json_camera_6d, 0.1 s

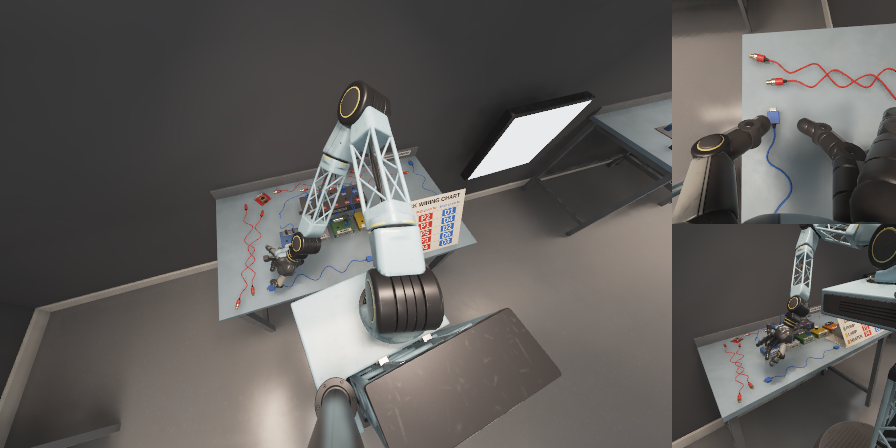R -270 219 969, -59 54 60, -18 -81 56, 35, tips 0 -30 176, 30 125 157, 0 29 178, -30 125 157. Camera 1890, 0 -53 -85
{"arm": {"position": [-0.270, 0.219, 0.969], "rotation": [-0.788, -0.222, -0.575, -0.176, -0.813, 0.556], "gripper": 0.035, "thumb": [0.000, -0.030, 0.176], "index": [0.030, 0.125, 0.157], "middle": [0.000, 0.029, 0.178], "ring": [-0.030, 0.125, 0.157]}}

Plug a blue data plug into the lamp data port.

{"arm": {"position": [-0.276, 0.254, 0.988], "rotation": [-0.752, -0.190, -0.632, -0.237, -0.816, 0.527], "gripper": 0.036, "thumb": [0.000, -0.030, 0.176], "index": [0.030, 0.125, 0.157], "middle": [0.000, 0.029, 0.178], "ring": [-0.030, 0.124, 0.157]}}
